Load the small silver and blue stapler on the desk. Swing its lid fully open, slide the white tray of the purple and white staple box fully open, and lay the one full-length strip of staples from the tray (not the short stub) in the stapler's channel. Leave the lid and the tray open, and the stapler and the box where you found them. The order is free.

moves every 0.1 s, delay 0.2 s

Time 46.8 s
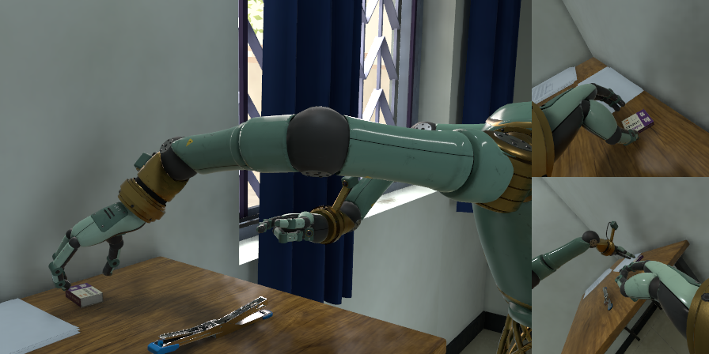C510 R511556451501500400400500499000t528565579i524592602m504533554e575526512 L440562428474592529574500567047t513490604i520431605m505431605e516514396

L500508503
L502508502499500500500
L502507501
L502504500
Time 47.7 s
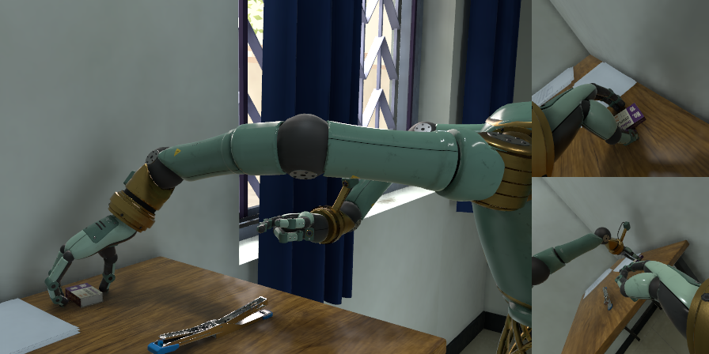C510 R511556451501500400400500499000t528565579i524592602m504533554e575526511 L438569430481596521574500567047t513490604i520431605m505431605e513517408

hold
Lt500496500i500505500m500504500
Lt500497500i500505500m500504500
Lt500497500i500505500m500504500
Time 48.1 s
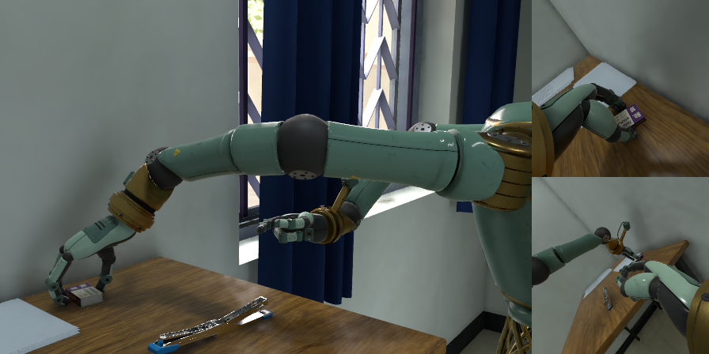C510 R511556451501500400400500499000t528565579i524592602m504533554e575526511 L438569430481596521574500567038t513485604i520436605m506434605e513517408

Lt500497500i500505500m500504500
Lt500497500i500505500m500504500
Lt500501500i500501500m500504501
Lm500504500
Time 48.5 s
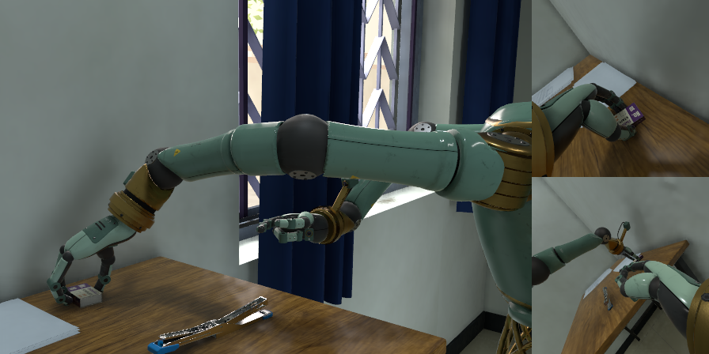C510 R511556451501500400400500499000t528565579i524592602m504533554e575526511 L438569430481596521574500567031t513483604i520441606m506438605e513517408

Lm500504500
Lm499505500
hold
Lm500504500
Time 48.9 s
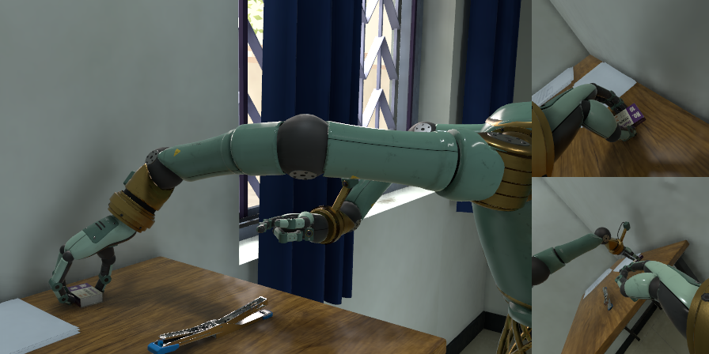C510 R511556451501500400400500499000t528565579i524592602m504533554e575526512 L438569430481596521574500567030t513484604i520441606m506441605e513517408

Lt500495499i500503499m500501499
Lt501486497i500507498m500504498
Lt501479495i499510497m499507497
Lt501483496i499508498
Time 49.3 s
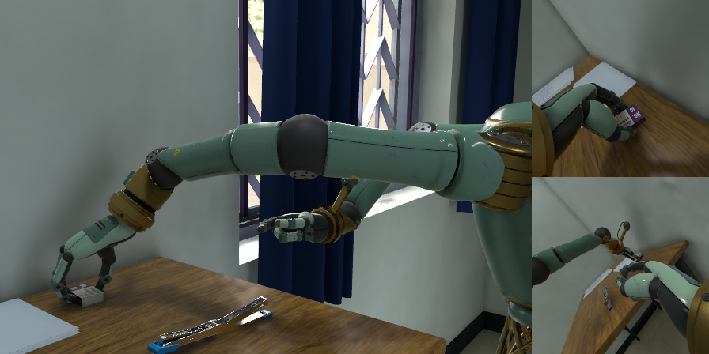C510 R511556451501500400400500499000t528565579i524592602m504533554e575526511 L438569430481596521574500567028t513484604i520442605m506443605e513517408

Lt501482496i499509498m499508498
L507495500500502500500i499510497m500509497
L513487501499504500500t502481495i499511497m500510497
L518481501499506500500t501487497i499508498m500507498
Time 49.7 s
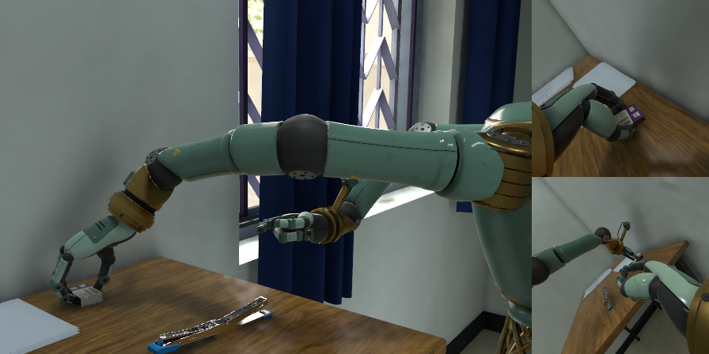C510 R511556451501500400400500499000t528565579i524592602m504533554e575526512 L439569431482596521575500566025t513481604i520443605m505443605e513517408

R503499500 L521479501500508499500t501486497
L524481501499510499500t501484496i499509498m499508497
L527484502499511499500t502482496i499510498m499509497
L532488503499513499500t502481495
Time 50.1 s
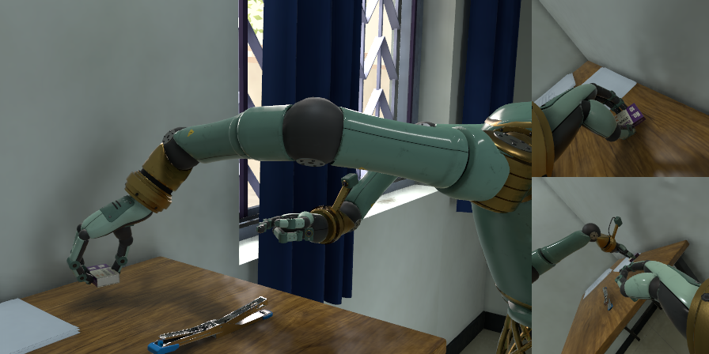C510 R511556451501500400400500499000t528565579i524592602m504533554e575526512 L446561431484596522581500558026t513481604i520443605m506443605e515512400

L536491503498516499500
L539493503498517499500i498510497
L540495504498517499500
L540495504498517499500
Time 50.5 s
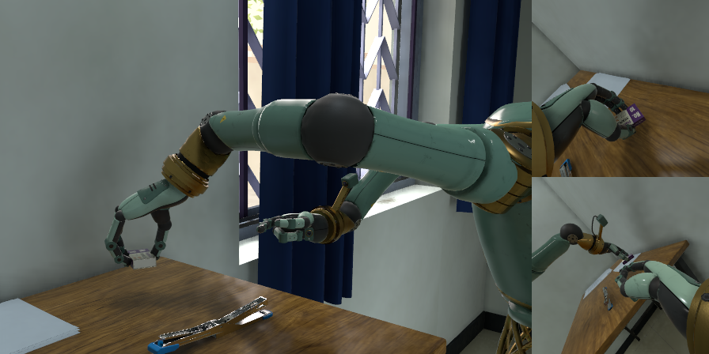C510 R511556451501500400400500499000t528565579i524592602m504533554e575526512 L459556432489597522592501540025t513481604i520444605m505444605e520511388

L541495504498518498500
L542495504498518498500
L541495504498518498500
L540495503498518498500
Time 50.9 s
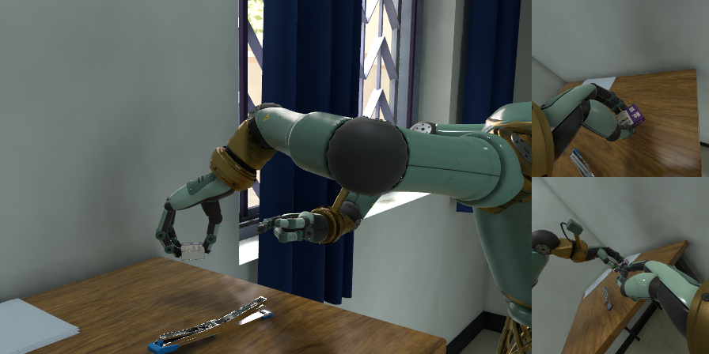C510 R511556451501500400400500499000t528565579i524592602m504533554e575526512 L474554434494597522598502518025t513481604i519444605m505444605e525516378

L540495503499518499500
L531496503499514499500
L515498502
L505500501t501483496i499509498m500507498
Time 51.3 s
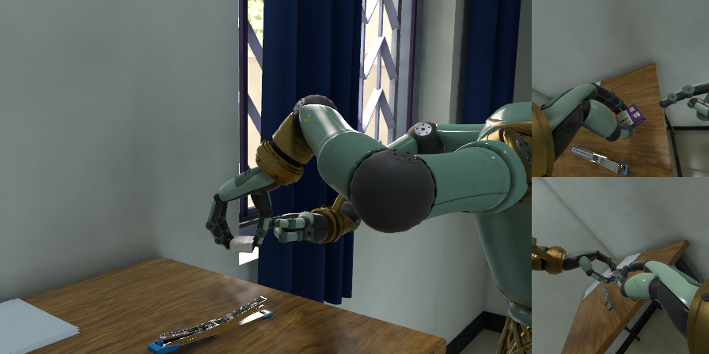C510 R511556451501500400400500499000t528565579i524592602m504533554e575526512 L493552436501598520599502489025t513481604i519444605m505444605e530523372

Lt501487497i500507498m500506498
hold
R501501496497500501500
R499505490493499501500
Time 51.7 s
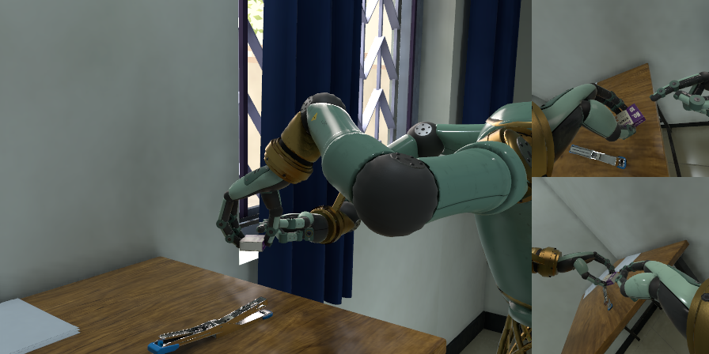C510 R511556451501500400400500499000t528565579i524592602m504533554e575526511 L495552436502598520599500486025t513482604i520444605m505444605e530524371

R499507486492498501500
R500505487494498501500
R500502489496499501500
R501499490
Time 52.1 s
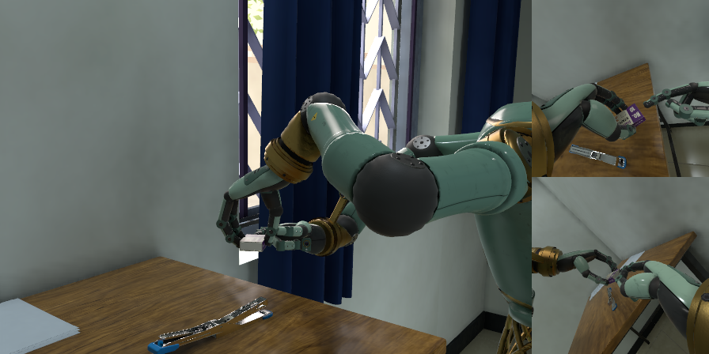C510 R510558447503491400400499497000t528565579i524592602m504533554e574532508 L495551436503598520599500486026t513482604i520444605m505444605e530524371

R501498490
R501498489
R501498487i500501499
R501498485e499506492
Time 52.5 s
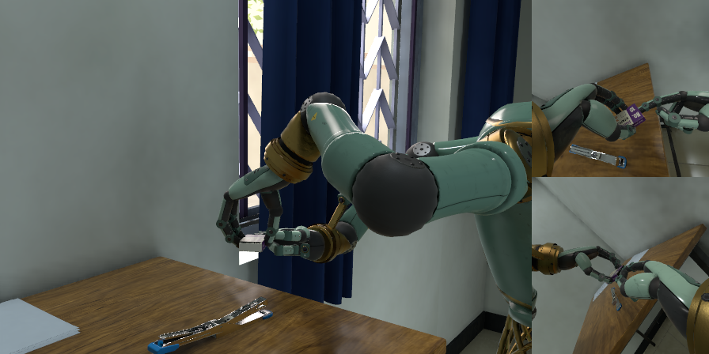C510 R510557442503489401400498497000t528565579i524592602m504533554e573535504 L495551436502598520599500486026t512482604i520444605m505444605e530524371

R501498485e500508493
R500498486i501499500e500507491 Lt502486497
R501498487
R501498489
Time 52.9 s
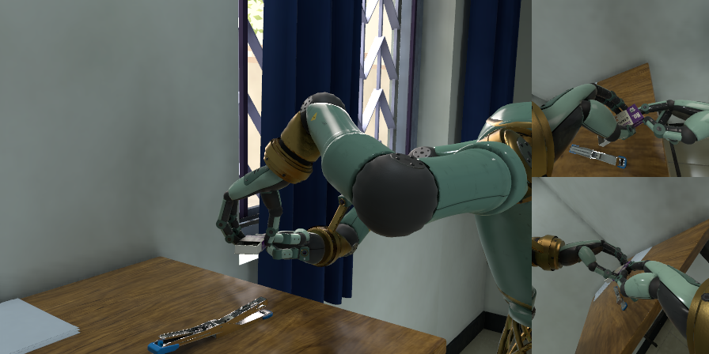C510 R509557436503489401400498497000t528565579i524593601m504533554e573537502 L495551436503598520599500486026t512482604i520444605m505444605e530524371

R502498493i500498501 Lt502485497i499508498
Lt503483496i498509498m500507498
L502500501500501500500t504481495i498510497m500509497
Lt505480495
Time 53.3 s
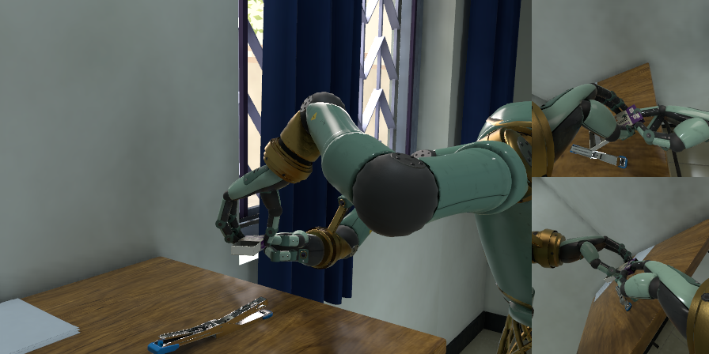C510 R508557433502489401400498498000t528565579i525593601m504533554e572538499 L495551436502598519599500486026t511482604i520444605m505443605e530523371

Ri500498501
R503499497
R503499496
R503498496
R503498496i499498501
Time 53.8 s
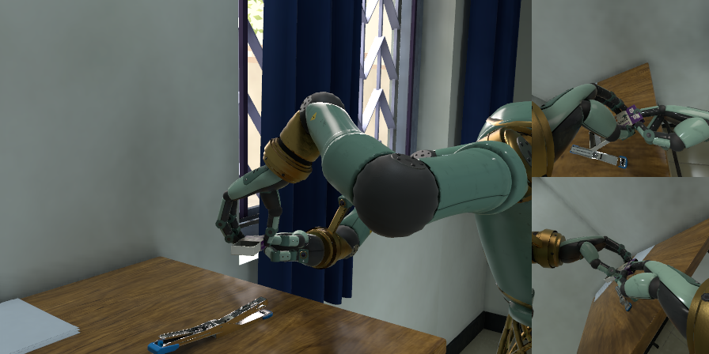C510 R508557433502489401400498498000t528565579i525593602m504533554e572538499 L495551436503598519599500486025t511482604i519444605m505444605e530524371

hold
hold
R505499504i499498501
R506500511
R506501519
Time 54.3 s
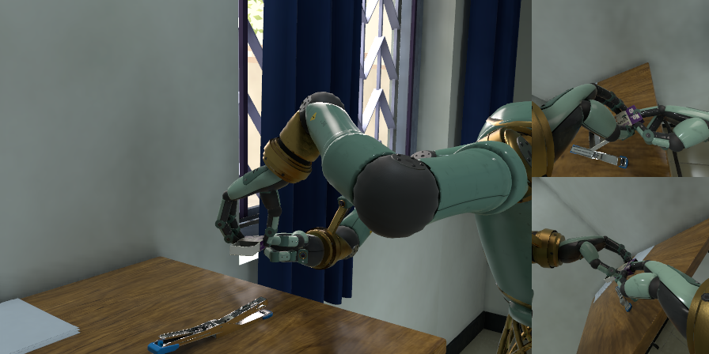C510 R508557432502489401400498499000t528565579i524592602m504533554e572538499 L495551435503598519599500486025t510482604i519444605m505444605e530524371

R506502526
R507500528501500500500 Lt502482496i500508498m500506498
R510495526 Lt501486497i500507498m500505498
R516482519503500500500i501501500
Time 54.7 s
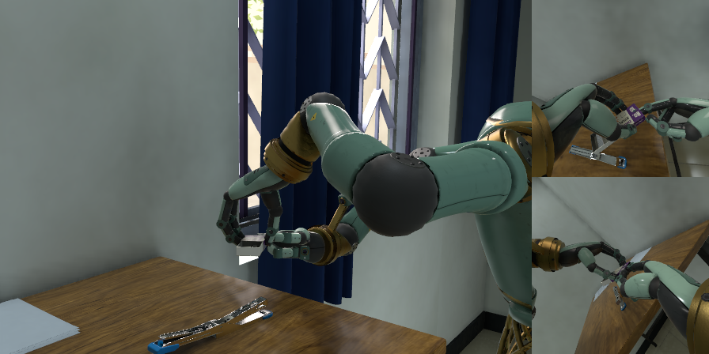C510 R510557440503489401400498497000t528565579i524590603m504533554e574537504 L495552436503598519599500486025t514482605i519444605m505444605e530523371

R522468511505500499500i501502499
R526460507506500499500 Lt500486497
R526461506506499500500
R518476503504499500500
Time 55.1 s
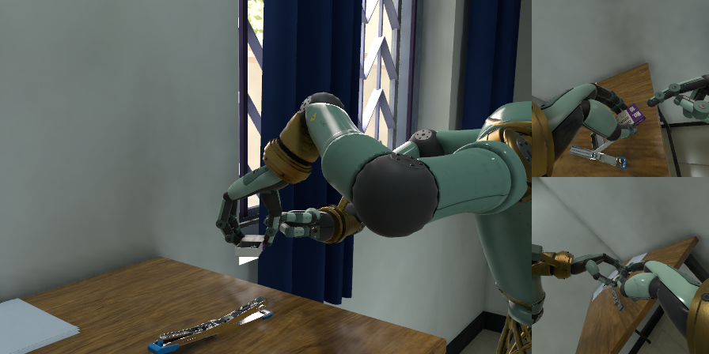C510 R515550448502493400400499498000t528565579i524591603m504533554e578528516 L495552436503598519599500486026t514482605i520443605m506444605e530524371

hold
R502499499
hold
hold
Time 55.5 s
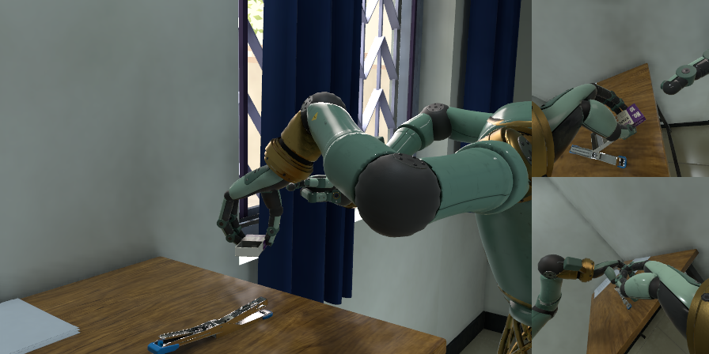C510 R522540450502500400400500498000t528565579i524592602m504533554e583518523 L495551436503598519599500486026t513482605i520444605m506444605e530524371

hold
L502499501497500502500
L502499501494500504500
L502499501495500503500
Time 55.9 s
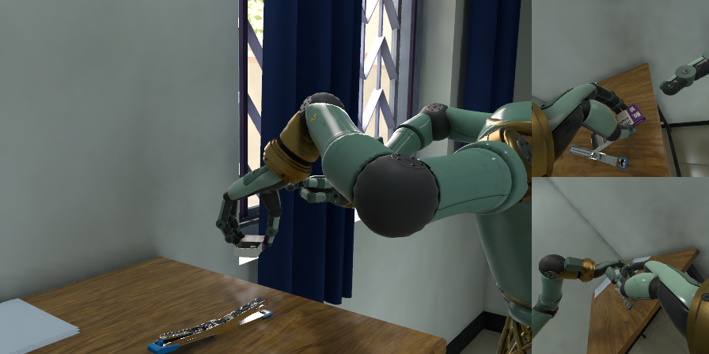C510 R522540450503499400400500497000t528565579i524592602m504533554e583518523 L495552436503598519599500486026t513482605i520444605m506444605e530524371

L501500497
L499500481
L497500467
L499500474t500485496
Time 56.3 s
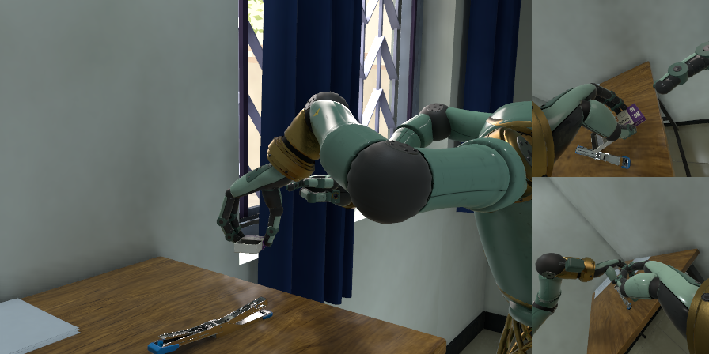C510 R522540450503499400400500497000t528565579i524592602m504533554e583518523 L495551436499599513599503486026t513482605i520444605m506444605e529522372

Lt501483495i499509497m499507497
Lt501481495m499508497
Lt501486497i499507498m500506498
hold
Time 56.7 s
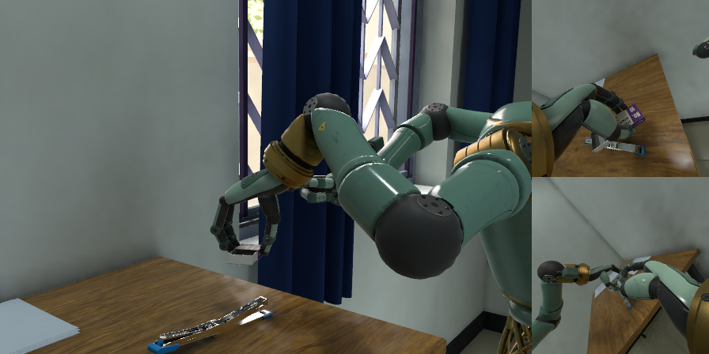C510 R522540450503500400400500497000t528565579i524592602m504533554e583518523 L494552426499599514599503486026t513482604i520444605m506444605e535532368

hold
hold
L499499499507500499500
L497500499513499499500
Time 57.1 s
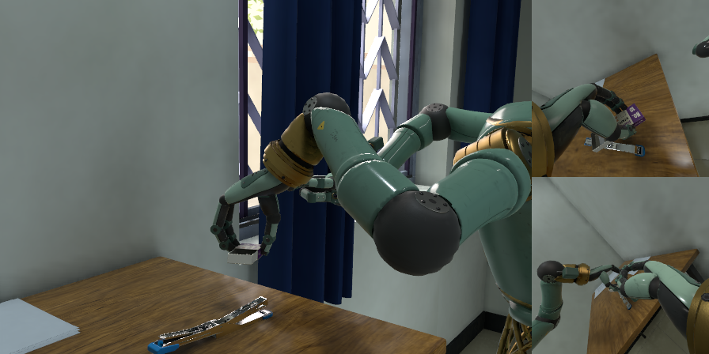C510 R522540450503499400400500497000t528565579i524592602m504533554e583518523 L494552426499599513599503486026t513482604i520444605m506444605e535532368

L494500499512497499500
L490500500508494500500
L482501501504491500500
L476503502501488500500
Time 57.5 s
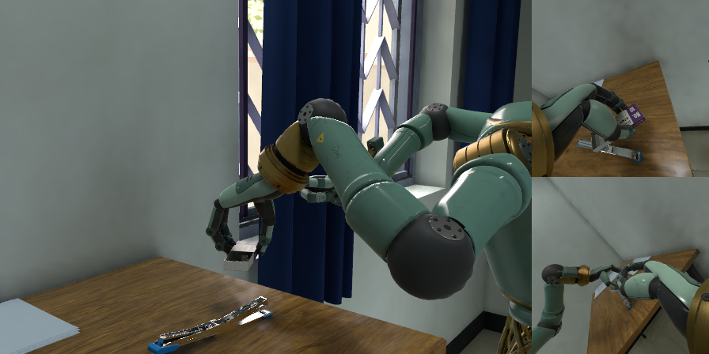C510 R522540450503499400400500497000t528565579i524592602m504533554e583518523 L492551426500596527599503488026t513482604i520444605m506444605e537537367

L471504503500485501500t501485497m499506498
L469503503500484501500t501483495i499508498m499507497
L469503503500484501500t502480495i499509498m499508497
L468504502499484501500i499510498m499509497
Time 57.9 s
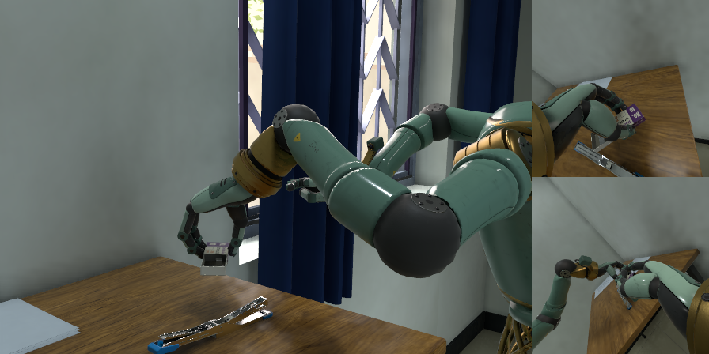C510 R522540450503499400400500497000t528565579i524592602m504533554e583518523 L482553427496595530600503505026t513482604i520444605m506444605e534530369

L469503502499485501500
L470503503500485501500t502480494
L469503503500485501500e482481530
L468503503500485501500
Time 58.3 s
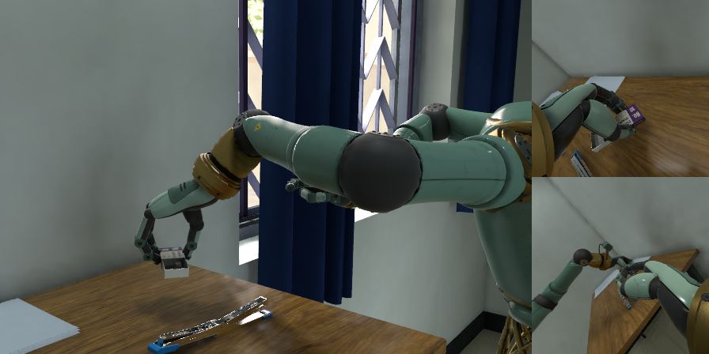C510 R522540450503499400400500497000t528565579i524592602m504533554e583518523 L467554428489596527596503528025t513481604i520444605m505444605e527518376

L471505503500485501500
L473505503500487501500
L477507502500489501500
L481508502500491501500
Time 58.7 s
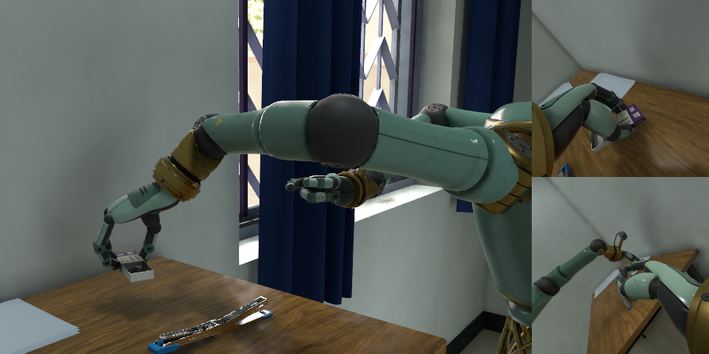C510 R522540450503499400400500497000t528565579i524592602m504533554e583518523 L453557429484596524587503549025t513481604i520443606m505443605e520511388

L485509502500493501500
L488510502500494501500
L489511501500495501500
L490510501500496501500t501484496i499509497m500508497
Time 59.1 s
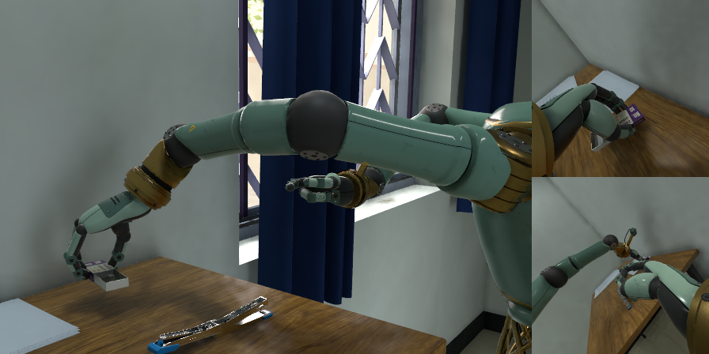C510 R522540450503499400400500497000t528565579i524592602m504533554e583518523 L443560430480596522580503560025t513481604i520443606m505443605e515511400

L495506501500497501500t501482495i498510496m500509496
Lt501484496i499509497m500508497
Lt501487497i499507498m500506498
L503499499
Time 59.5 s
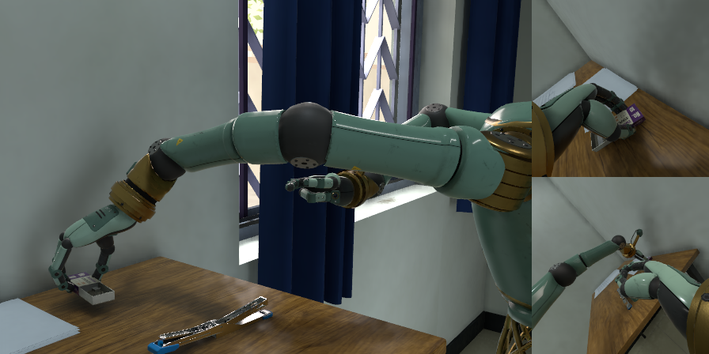C510 R522540450503499400400500497000t528565579i524592602m504533554e583518523 L438565431479595521576503565025t513481604i520444605m506443605e513514407

hold
hold
L502499500495500496500
L501497501491500493500
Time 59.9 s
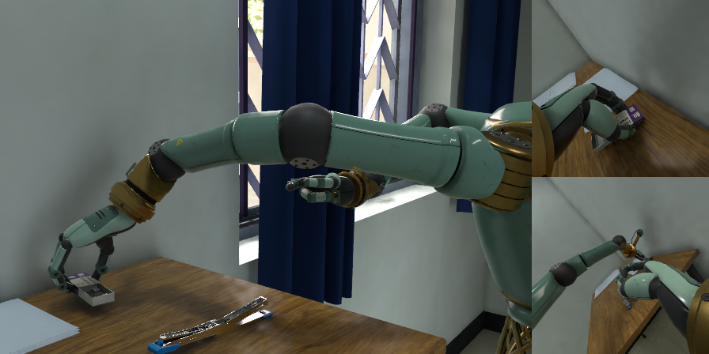C510 R522540450503499400400500497000t528565579i524592602m504533554e583518523 L438565430478595521576503565026t513482604i520443605m506443605e513514407

L501497502491500492500
L502498501492500493500
L504499500495500496500
L506499498
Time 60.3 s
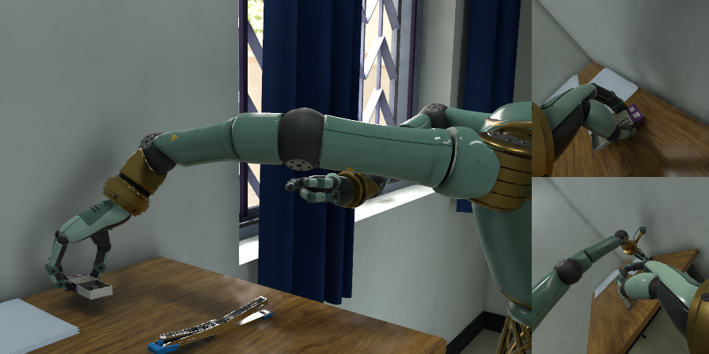C510 R522540450503499400400500497000t528565579i524592602m504533554e583518523 L437564430485598513576503565026t513482604i520443605m506443605e513516416

L511498491
L517499484
L520500482500500500500t501485496i499508498m499507497
L519500484
